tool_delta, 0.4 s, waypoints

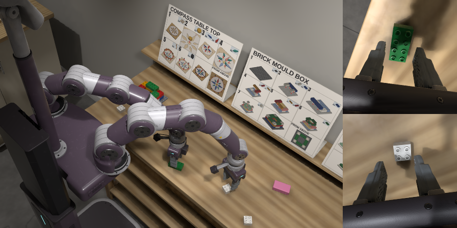R 272 1376 853, 1 100 0, -50 0 87, 44. L 51 1399 975, 0 100 0, 41 0 91, 44. Base. Camera 1448, 2 75 66, 100 -2 0

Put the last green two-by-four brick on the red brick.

R500500500 L500501525500500499500 B500500500
